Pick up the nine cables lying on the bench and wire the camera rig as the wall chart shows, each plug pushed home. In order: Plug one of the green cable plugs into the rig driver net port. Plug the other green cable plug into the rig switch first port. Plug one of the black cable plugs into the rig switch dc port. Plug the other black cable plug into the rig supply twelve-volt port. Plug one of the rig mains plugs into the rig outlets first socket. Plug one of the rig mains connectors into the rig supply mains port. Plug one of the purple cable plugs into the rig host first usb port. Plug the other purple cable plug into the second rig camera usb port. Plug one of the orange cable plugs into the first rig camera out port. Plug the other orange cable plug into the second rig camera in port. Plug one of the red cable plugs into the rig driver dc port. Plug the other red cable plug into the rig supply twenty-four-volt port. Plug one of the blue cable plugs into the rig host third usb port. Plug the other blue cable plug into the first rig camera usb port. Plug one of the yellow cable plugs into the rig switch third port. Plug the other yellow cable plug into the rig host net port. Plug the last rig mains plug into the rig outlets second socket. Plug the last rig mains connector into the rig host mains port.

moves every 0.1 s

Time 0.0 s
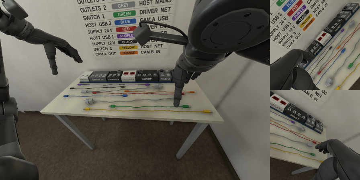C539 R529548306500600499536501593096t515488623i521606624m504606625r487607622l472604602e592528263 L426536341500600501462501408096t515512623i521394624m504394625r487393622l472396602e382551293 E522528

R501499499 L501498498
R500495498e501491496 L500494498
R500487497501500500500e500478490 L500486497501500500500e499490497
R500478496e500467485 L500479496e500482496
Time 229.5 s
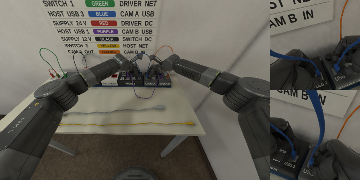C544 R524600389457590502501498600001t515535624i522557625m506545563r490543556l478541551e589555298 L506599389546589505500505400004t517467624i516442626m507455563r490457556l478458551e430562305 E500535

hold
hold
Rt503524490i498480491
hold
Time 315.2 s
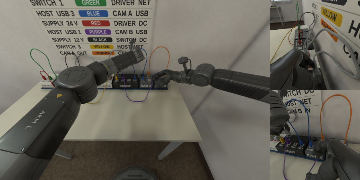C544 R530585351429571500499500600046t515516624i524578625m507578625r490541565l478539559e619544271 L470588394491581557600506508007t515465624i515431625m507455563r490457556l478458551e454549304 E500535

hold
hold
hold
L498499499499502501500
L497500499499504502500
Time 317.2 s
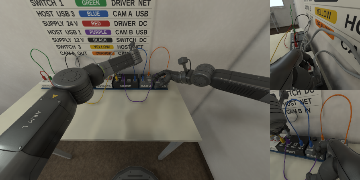C544 R529585351429571500499500600046t515516624i524578625m507578625r490541565l478539559e619544271 L468589394492583555599511498006t511464623i520432625m507455563r490457556l478458551e449551304 E500535

Lt507473488
hold
Lt513474489
hold
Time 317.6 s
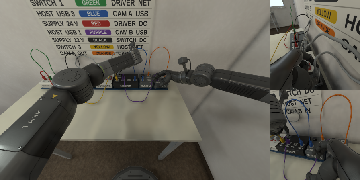C544 R529585351429571500499500600046t515516624i524578625m507578625r490541565l478539559e619544271 L468589394492583555599511498004t508463622i522433625m507455563r490457556l478458551e449551304 E500535

Lt514474488
hold
Lt514473488
hold
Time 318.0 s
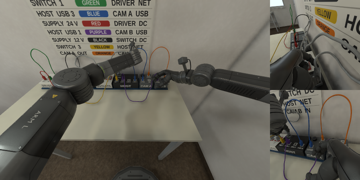C544 R529585351429571500499500600046t515516624i524578625m507578625r490541565l478539559e619544271 L468589394492583555599511498006t513465623i522433625m507455563r490457556l478458551e449551304 E500535

Lt511475489i497525490
Lt508477491i496523492
Lt507479492i498521493
Lt502480493i501518495
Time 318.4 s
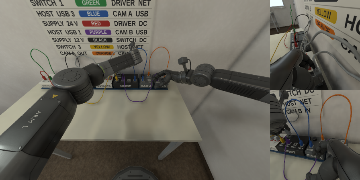C544 R529585351429571500499500600046t515516624i524578625m507578625r490541565l478539559e619544271 L468589394492583555599511498007t522466624i515432625m507455563r490457556l478458551e449551304 E500535

Lt499481493i503516495
Lt497483493
Lt497483494
Lt498484494
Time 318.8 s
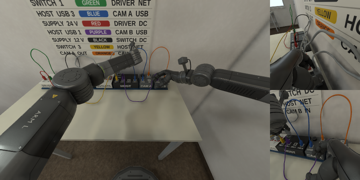C544 R529585351429571500499500600046t515516624i524578625m507578625r490541565l478539559e619544271 L468589394492583555599511498007t520465624i515431625m507455563r490457556l478458551e449551304 E500535

hold
hold
Lt499485495
hold
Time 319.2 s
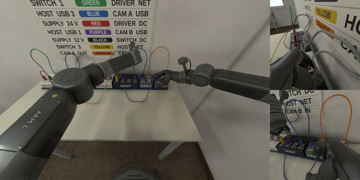C544 R529585351429571500499500600046t515516624i524578625m507578625r490541565l478539559e619544271 L468589394492583555599511498007t519465624i515431625m507455563r490457556l478458551e449551304 E500535

hold
hold
Li502516496
hold
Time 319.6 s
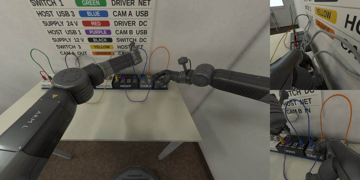C544 R529585351429571500499500600046t515516624i524578625m507578625r490541565l478539559e619544271 L468589394492583555599511498008t518466624i515432625m507455563r490457556l478458551e449551304 E500535

hold
hold
hold
Lt500484494
